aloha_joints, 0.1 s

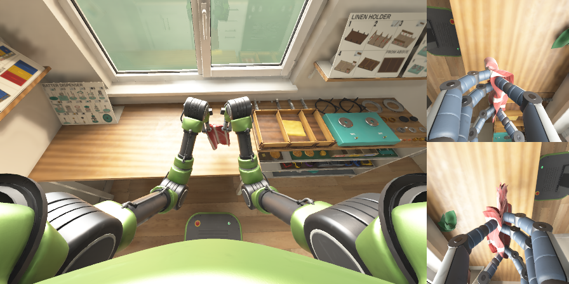R joints -18 18 118 -6 -91 -162, 568 -64 1058, 7 14 -99, -100 0 -7, 5, tips 0 -9 143, 12 16 145, -12 10 147. L joints -22 19 116 -9 -90 -160, 566 28 1057, 7 -14 -99, 100 -2 7, 1, tips 0 3 144, 12 -20 145, -12 -10 148. Torso joints 660. Base. Head 0 58. Camera 103 -1 1651, 53 0 -85, 0 -100 0
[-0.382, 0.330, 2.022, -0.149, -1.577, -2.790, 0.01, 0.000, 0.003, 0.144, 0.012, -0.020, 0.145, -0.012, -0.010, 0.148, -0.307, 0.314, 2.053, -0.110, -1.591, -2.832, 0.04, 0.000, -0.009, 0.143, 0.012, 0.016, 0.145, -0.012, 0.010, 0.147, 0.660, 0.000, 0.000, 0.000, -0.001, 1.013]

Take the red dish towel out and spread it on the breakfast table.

[-0.382, 0.330, 2.022, -0.149, -1.577, -2.790, 0.00, 0.000, -0.005, 0.141, 0.012, -0.019, 0.145, -0.012, 0.004, 0.142, -0.307, 0.314, 2.053, -0.111, -1.591, -2.832, 0.00, 0.000, -0.003, 0.141, 0.012, 0.013, 0.144, -0.012, 0.002, 0.143, 0.660, 0.000, 0.000, 0.000, -0.001, 1.013]
